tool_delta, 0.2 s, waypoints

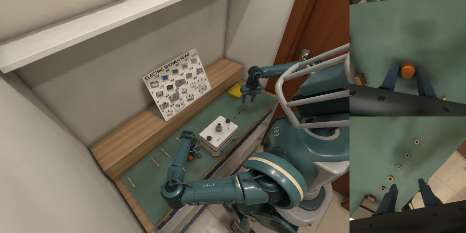R 371 792 804, 0 100 0, 100 0 3, 45. L -23 909 494, 0 100 0, -92 0 -39, 36. Base. Camera 936, -9 74 67, 99 13 0

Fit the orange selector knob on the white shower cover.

R500500500500500500500 L500500480500500500464 B500500500
